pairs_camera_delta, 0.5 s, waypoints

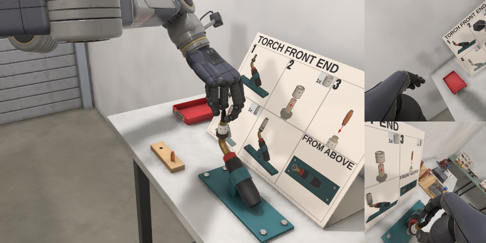R 86 -19 762, 6 90 43, 71 27 -65, 22, tips 15 28 124, 24 65 125, 6 65 125, -10 40 66, -21 39 59. L -139 -323 922, -1 87 49, -89 22 -40, 96, tips 15 12 123, 21 -106 124, 4 -106 125, -13 -107 122, -28 -104 102. Base. Camera 524, 0 -87 -48

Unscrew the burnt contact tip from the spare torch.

R: position x=+0 y=+1 z=+0 rotation rx=-0.3 ry=+20.0 rz=+11.4 thumb thumb_x=+0 thumb_y=+0 thumb_z=+0 middle middle_x=+0 middle_y=+0 middle_z=+0 ring ring_x=+0 ring_y=+0 ring_z=+0 little little_x=+0 little_y=+0 little_z=+0 | L: position x=+0 y=+0 z=+0
